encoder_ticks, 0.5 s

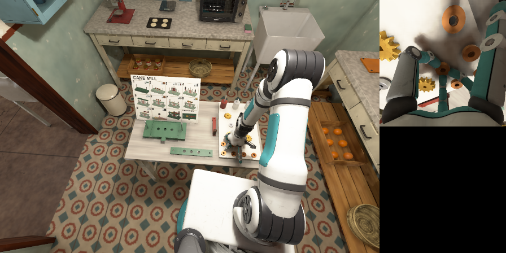R joints -3 53 120 1 7 -96, 452 19 -1, 0 0 -100, -13 99 0, 25, tips 0 -21 132, 108 -36 133, 12 17 132, -12 17 132, -109 -36 133. Torso joints 869. Base. Camera 8 201 926, 49 10 -87, 20 -98 0
2019,2646,3419,2062,2128,954,25,0,-21,132,108,-36,133,12,17,132,-12,17,132,-109,-36,133,869,0,0,2048

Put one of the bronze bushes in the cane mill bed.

2019,2626,3430,2058,2136,958,10,0,-15,128,100,-33,139,9,12,129,-8,12,129,-100,-32,140,869,0,0,2048
